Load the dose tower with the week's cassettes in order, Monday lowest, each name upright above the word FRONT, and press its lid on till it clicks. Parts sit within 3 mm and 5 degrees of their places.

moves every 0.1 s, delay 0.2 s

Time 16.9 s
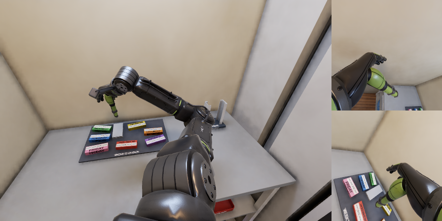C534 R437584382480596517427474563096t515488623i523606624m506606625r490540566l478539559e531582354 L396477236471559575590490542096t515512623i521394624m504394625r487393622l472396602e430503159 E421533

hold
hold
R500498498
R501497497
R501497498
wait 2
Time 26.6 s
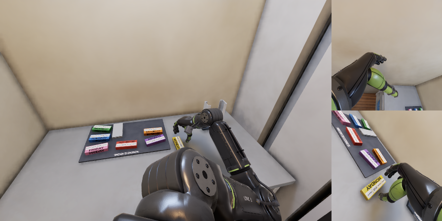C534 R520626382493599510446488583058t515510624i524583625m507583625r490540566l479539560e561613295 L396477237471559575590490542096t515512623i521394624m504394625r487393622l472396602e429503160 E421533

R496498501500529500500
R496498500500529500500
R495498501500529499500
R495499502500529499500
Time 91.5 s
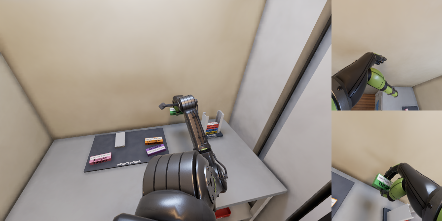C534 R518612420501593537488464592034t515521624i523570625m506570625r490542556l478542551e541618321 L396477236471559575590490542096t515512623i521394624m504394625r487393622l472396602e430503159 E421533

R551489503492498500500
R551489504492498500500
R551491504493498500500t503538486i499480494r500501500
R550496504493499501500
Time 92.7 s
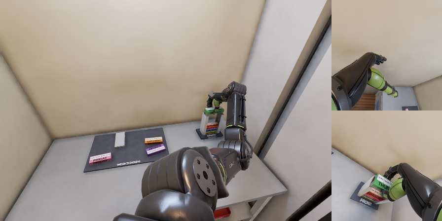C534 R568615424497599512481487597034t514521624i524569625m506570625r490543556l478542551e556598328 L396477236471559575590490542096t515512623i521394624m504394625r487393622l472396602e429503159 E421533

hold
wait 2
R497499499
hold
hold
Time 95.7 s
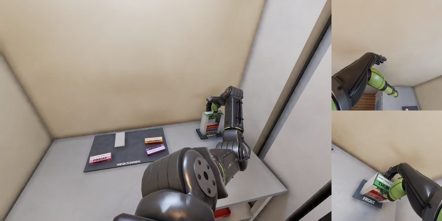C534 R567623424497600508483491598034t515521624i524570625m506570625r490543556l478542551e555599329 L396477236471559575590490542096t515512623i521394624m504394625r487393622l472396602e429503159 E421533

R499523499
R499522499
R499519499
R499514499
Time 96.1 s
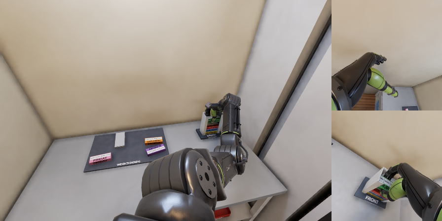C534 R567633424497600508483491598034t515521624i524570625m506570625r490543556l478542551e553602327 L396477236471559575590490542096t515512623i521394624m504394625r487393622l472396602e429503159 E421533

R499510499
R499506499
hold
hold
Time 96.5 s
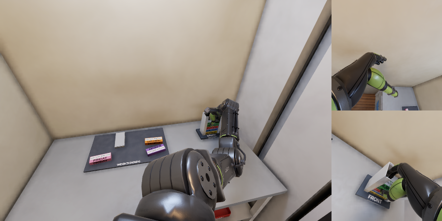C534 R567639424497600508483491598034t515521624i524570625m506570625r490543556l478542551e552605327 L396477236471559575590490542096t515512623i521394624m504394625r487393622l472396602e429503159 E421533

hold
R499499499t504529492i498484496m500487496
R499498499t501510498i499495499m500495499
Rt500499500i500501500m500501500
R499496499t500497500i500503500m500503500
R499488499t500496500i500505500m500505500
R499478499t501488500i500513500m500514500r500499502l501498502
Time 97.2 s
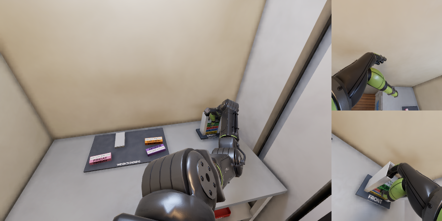C534 R567639424497600508483491598036t514519624i523570626m506571625r490543556l478542551e552605327 L396477236471559575590490542096t515512623i521394624m504394625r487393622l472396602e429503159 E421533

R499467499t501491500i500511500m500510500r500498506l500499503
R499458498t500496500i500506500r500499504l501498506
R497452498l500499504
R493451497501500500500t500501500r500500502
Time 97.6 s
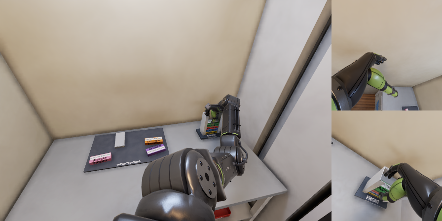C534 R567631424497600508483491598058t515509624i524582626m506583625r490541559l478541553e553602327 L396477236471559575590490542096t515512623i521394624m504394625r487393622l472396602e429503159 E421533

R476465491503499499500l500500502
R459482484505499498500r500500502
R451496482507499498500r500500502l501500502
R449502481508499498500r500500502
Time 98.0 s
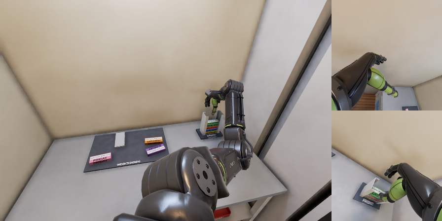C534 R562612422498599511482489598059t515510624i523583626m506583625r490541562l478540557e556599328 L396477236471559575590490542096t515512623i521394624m504394625r487393622l472396602e429503159 E421533

R448506481508499499500r500500502
R448507481507499500500
R449508481507499501500r500499501e480526484
R450507482507498501500
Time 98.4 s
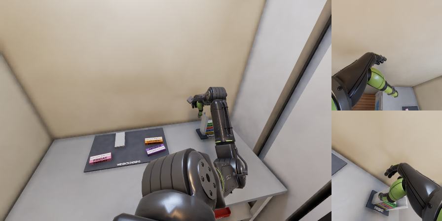C534 R538613414501597524481477595058t515510624i523583626m506583625r490541565l479539559e550614317 L396477236471559575590490542096t515512623i521394624m504394625r487393622l472396602e430503159 E421533

R450507482506498502500
R451507481505498502500
R451508481504498502500
R451508482503498503500
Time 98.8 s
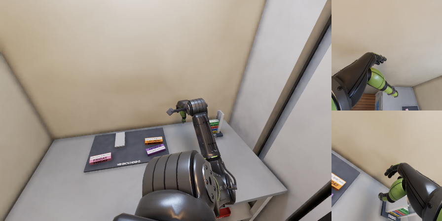C534 R519615408500594533479468592058t515510624i523583626m506583625r490540566l479539559e543622312 L396477236471559575590490542096t515512623i521394624m504394625r487393622l472396602e430503159 E421533

R451507483502498504500
R452506483501498504500
R452506483500498503500
R451507482499498503500
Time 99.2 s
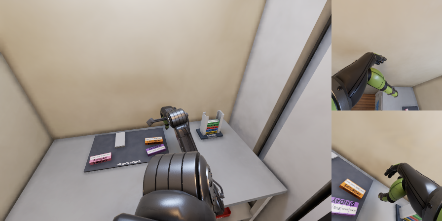C534 R497619400495593538478462590058t515510624i523583626m506583625r490540566l479539559e533629307 L396477236471559575590490542096t515512623i521394624m504394625r487393622l472396602e430503160 E421533

R450507483498499503500
R450507483497499502500
R450506483496498502500
R451506483495498501500
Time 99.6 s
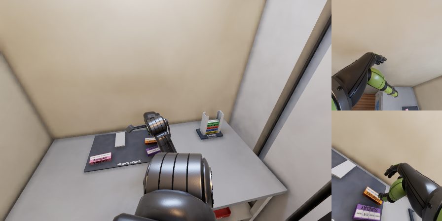C534 R475623393490593536478462590058t515510624i523583626m506583625r490540566l479539559e521633305 L396477237471559575590490542096t515512623i521394624m504394625r487393622l472396602e430503160 E421533

R451506483495498501500
R451506484494498500500
R451507483494499499500
R452506483494499498500
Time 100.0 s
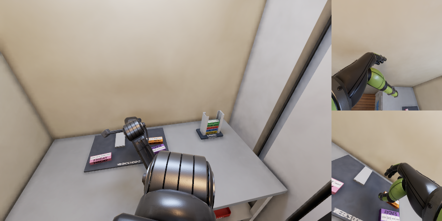C534 R450627385487595528476469592058t515510624i523583626m506583625r490540566l479539559e502634306 L396477237471559575590490542096t515512623i521394624m504394625r487393622l472396602e430503160 E421533

R452507482494499497500e465493503
R451508483494499497500
R454514484495499497500
R459520485495499497500
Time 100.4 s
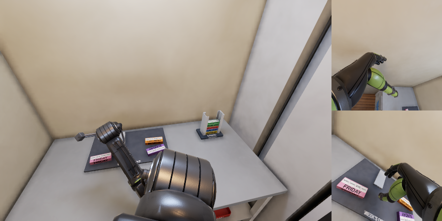C534 R431630379490597520474478594058t515510624i523583626m506583625r490540566l479539559e490633307 L396477237471559575590490542096t515512623i521394624m504394625r487393622l472396602e430503160 E421533

R471525489496499497500e488496501
R483527494498499498500e502499507
R494522498499499499500e507501505
R499514499e505501500
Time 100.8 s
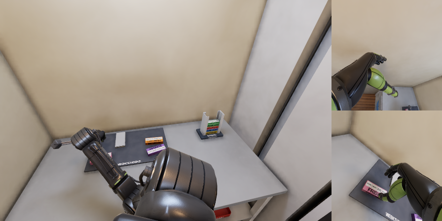C534 R413639373495599513472487595058t515510624i523583626m506583625r490540566l479539559e480630306 L396477237471559575590490542096t515512623i521394624m504394625r487393622l472396602e431503160 E421533

R501506499
hold
hold
hold
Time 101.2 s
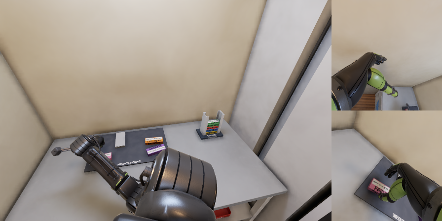C534 R411646372496599512471488595058t515510624i523583626m506583625r490540566l479539559e481630307 L397477237471559575590490542096t515512623i521394624m504394625r487393622l472396602e430503159 E421533

R501499499
hold
hold
R502499500
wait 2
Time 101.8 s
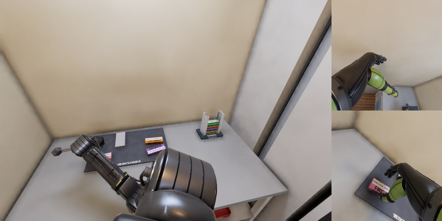C534 R411647372496599512471488595058t515510624i523583626m506583625r490540566l479539559e482630307 L396477237471559575590490542096t515512623i521394624m504394625r487393622l472396602e430503160 E421533

hold
R501505499
R501513498500501500500
R501516498
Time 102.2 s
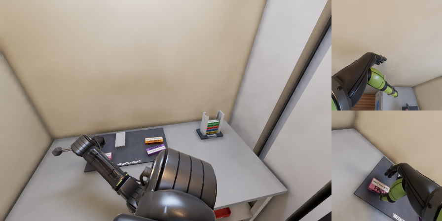C534 R411647372496599512471488595058t515510624i523583626m506583625r490540566l479539559e482630307 L396477237471559575590490542096t515512623i521394624m504394625r487393622l472396602e430503160 E421533

R501515498
R501513499
R501511499
R501505499
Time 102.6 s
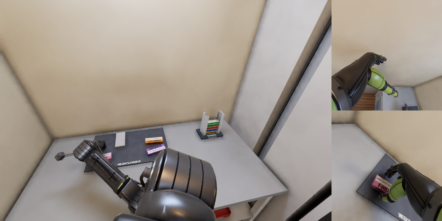C534 R411655372496599511472488595058t515510624i523583626m506583625r490540566l479539559e484632305 L396477237471559575590490542096t515512623i521394624m504394625r487393622l472396602e430503160 E421533

R501501499
hold
Rt500501500
Rt500505500i500496500m500495500
hold
Rt500505500i500496500m500495500
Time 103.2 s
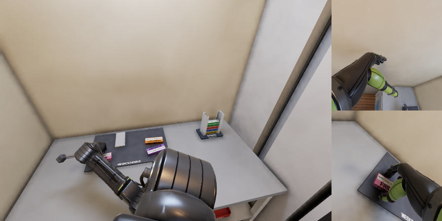C534 R411657372496599511472488595058t515510624i523583626m506583625r490540566l479539559e484632305 L396477237471559575590490542096t515512623i521394624m504394625r487393622l472396602e430503160 E421533

Rt500504500i500495500m500495500
Rt500504500i500495500m500495500
Rt500504500i500494500m500495500
Rt500504500i500494500m500495500
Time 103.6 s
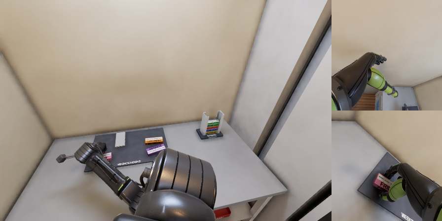C534 R411657372496599511472488595048t515514624i523578626m506577625r490540566l479539559e484632305 L396477237471559575590490542096t515512623i521394624m504394625r487393622l472396602e430503160 E421533

Rt500504500i500494500m500495500
Rt500504500i500494500m500495500
Rt500506499i500496499m500497499
Rt501521495i499490497m500491496r500500498l500500498
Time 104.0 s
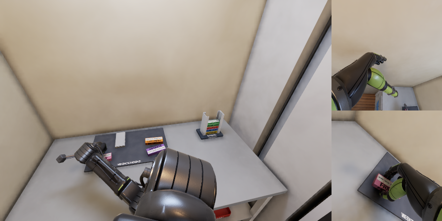C534 R411657372496599511472488595038t515518624i524571626m506571626r490540566l479539559e484632305 L396477237471559575590490542096t515512623i521394624m504394625r487393622l472396602e430503160 E421533

Rt503535489i498484495m499485494r500500497
R501497499t504538487i498482494m499484493r500500497l501500497
R500488499t504538487i498480494m499482493r500500497
R501477500r500500497l501501498
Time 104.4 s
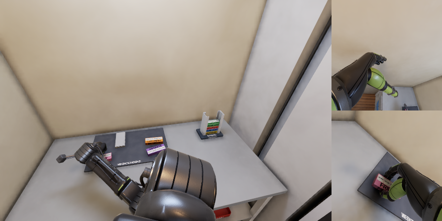C534 R411657372496599511472488595034t515520624i524569625m506569625r490540564l479540558e484632305 L396477237471559575590490542096t515512623i521394624m504394625r487393622l472396602e430503160 E421533

R504466501501500501500r500500497l500500498
R510460502502500502500r500500497l500500498
R522460505504500503500
R535464509505501504500t504539486r500501498l500501498
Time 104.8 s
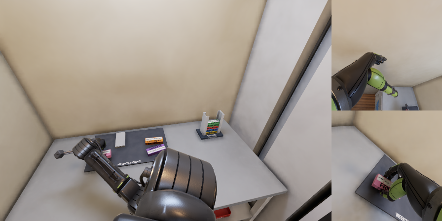C534 R412648372496599512472487595034t515520624i524568625m506569625r490540560l479540555e483631306 L396477237471559575590490542096t515512623i521394624m504394625r487393622l472396602e431503160 E421533

R544473513505501504500
R547481514505501503500e535505507
R549486515506501503500r500501498l500501499
R549488515506501502500
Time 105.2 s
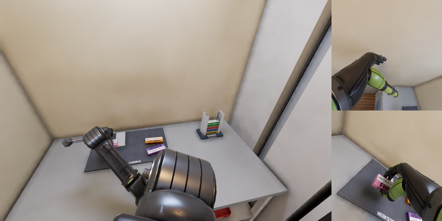C534 R425633376490598519474479594034t515520624i524568625m506569625r490541558l479541552e491632308 L396477237471559575590490542096t515512623i521394624m504394625r487393622l472396602e431503160 E421533

R550488515507501501500
R551489515507501501500r499502499
R550490515506501500500
R549490515505501499500
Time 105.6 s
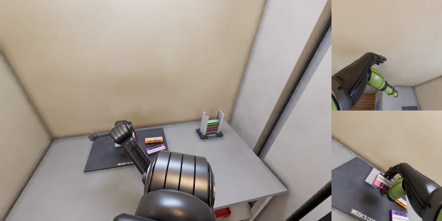C534 R450627385487595529476468592034t515520624i524568625m506569625r490542556l478542551e512634308 L396477237471559575590490542096t515512623i521394624m504394625r487393622l472396602e430503160 E421533

R548489515505501499500
R549489515504502498500
R550488515503502497500e532490501
R549488515503502497500e532488502
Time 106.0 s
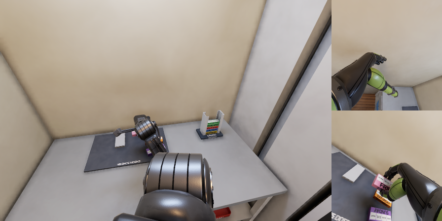C534 R471623392489592537477462589034t515520624i524568625m506569625r490543556l478542551e526632307 L396477237471559575590490542096t515512623i521394624m504394625r487393622l472396602e430503160 E421533

R549488515502502497500e529488502
R549488515500502496500e525487503
R548488515499501496500e524485505
R547489516498501497500
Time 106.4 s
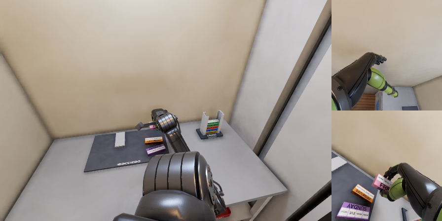C534 R490619398493592540478460589034t515520624i524568625m506569625r490543556l478542551e536627307 L396477237471559575590490542096t515512623i521394624m504394625r487393622l472396602e430503160 E421533

R548490516498502497500
R549490515497502497500
R549488515495501498500
R549488515494501499500
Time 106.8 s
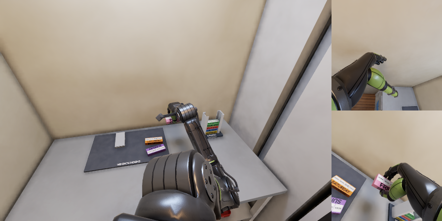C534 R512615406499593537477464590034t515520624i524568625m506569625r490543556l478542551e546621310 L396477236471559575590490542096t515512623i521394624m504394625r487393622l472396602e430503159 E421533

R549487516494501499500
R549487517494501499500
R549488517494501500500
R549489517493502501500
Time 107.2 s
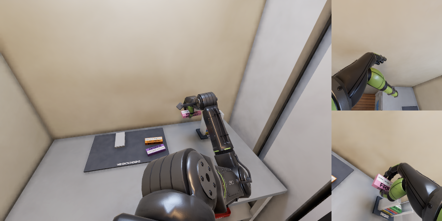C534 R534610412501596529478472593034t515520624i524568625m506569625r490543556l478542551e555611315 L396477236471559575590490542096t515512623i521394624m504394625r487393622l472396602e430503159 E421533

R549494517493501501500
R546500516494501501500
R536510512495501501500
R524518507497501501500
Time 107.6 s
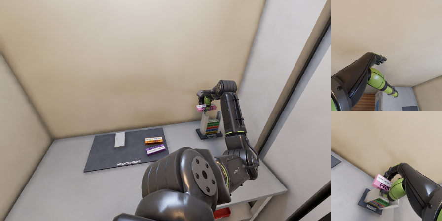C534 R556607420499598518479482596034t515520624i524568625m506569625r490543556l478542551e560599323 L396477236471559575590490542096t515512623i521394624m504394625r487393622l472396602e429503159 E421533

R512518503499501500500
R503513500
R499506499
hold
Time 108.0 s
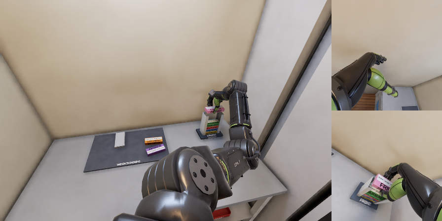C534 R568613424497599513481487597034t515520624i524568625m506569625r490543556l478542551e560595326 L396477236471559575590490542096t515512623i521394624m504394625r487393622l472396602e429503159 E421533

R499499499500500500500t505539486i497480493m500483494
hold
R499499499499500500500
R498499501498500499500
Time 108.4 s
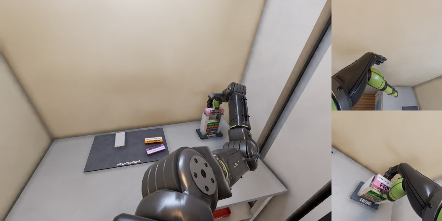C534 R568615424498599512481487597034t515520624i524568625m506569625r490543556l478542551e560596326 L396477236471559575590490542096t515512623i521394624m504394625r487393622l472396602e429503159 E421533

R498500502496501499500
R499501501
R499503500
R499504499
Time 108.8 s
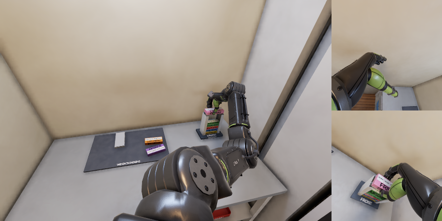C534 R567616424498600509481491598034t515520624i524568625m506569625r490543556l478542551e559594328 L396477236471559575590490542096t515512623i521394624m504394625r487393622l472396602e429503159 E421533

R500503498
R500503499
R499503499
R499503499
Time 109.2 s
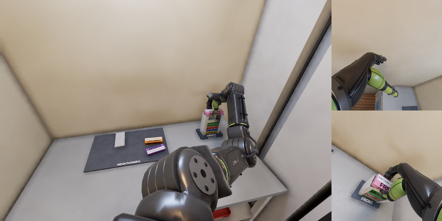C534 R568618424498600508482492598034t515520624i524568625m506569625r490543556l478542551e559594328 L396477236471559575590490542096t515512623i521394624m504394625r487393622l472396602e429503159 E421533

R499503499
hold
hold
hold
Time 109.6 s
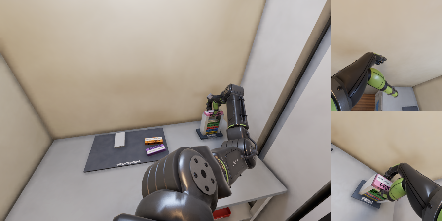C534 R568620424499600508481491598034t515520624i524568625m506569625r490543556l478542551e559595327 L396477236471559575590490542096t515512623i521394624m504394625r487393622l472396602e429503159 E421533

hold
hold
R498498498
R497498498
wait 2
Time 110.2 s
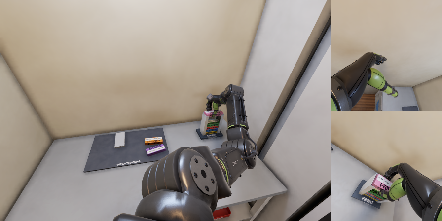C534 R567620424498600508481491598034t515520624i524568625m506569625r490543556l478542551e559596327 L396477236471559575590490542096t515512623i521394624m504394625r487393622l472396602e429503159 E421533

R499505499
R499512500
R499517500
R499519499
